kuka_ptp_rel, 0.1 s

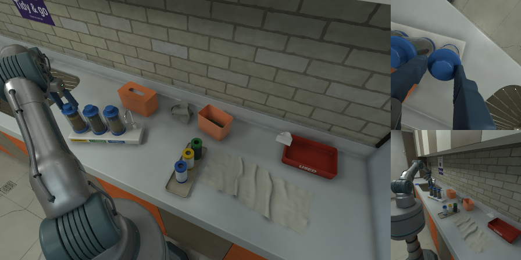R joints -65 60 55 0 65 38, 342 661 212, 0 0 -100, -45 89 0, 56. Torso joints 391. Base. Camera 49 -263 901, 56 33 -76, 53 -85 1

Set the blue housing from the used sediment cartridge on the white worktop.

PTP_REL {A1 0.21, A2 0.31, A3 -0.66, A4 -0.11, A5 0.27, A6 7.89}
